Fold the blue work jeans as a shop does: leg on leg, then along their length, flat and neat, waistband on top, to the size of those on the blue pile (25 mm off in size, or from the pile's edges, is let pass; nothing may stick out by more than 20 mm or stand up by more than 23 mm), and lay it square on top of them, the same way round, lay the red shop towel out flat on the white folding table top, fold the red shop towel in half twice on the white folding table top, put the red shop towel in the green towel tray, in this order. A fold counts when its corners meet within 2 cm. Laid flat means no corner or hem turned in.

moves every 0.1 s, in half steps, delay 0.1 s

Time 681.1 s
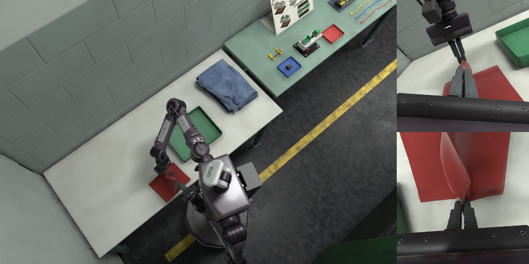C568 R445999390493599493430489429004e472923457 L471999370430517569567550555003e556989256

R515526513495500504500 L522528517490502510500
R515524513497500505500 L521528519490502510500
R514524515497500505500 L520526516490502510500
R513524513e515496506 L520526513490502510500
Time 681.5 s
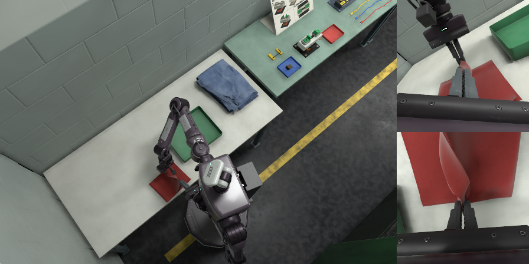C568 R448999393490599490431486429004e476924459 L475999374430517569564559550003e557990260

R513524513498500503500e508492503 L518526512488504511500e500500510
R511524512497500505500 L518528512488504511500
R515524513495500504500 L518526512490502510500
R511520512495502504500 L518522512489502512500
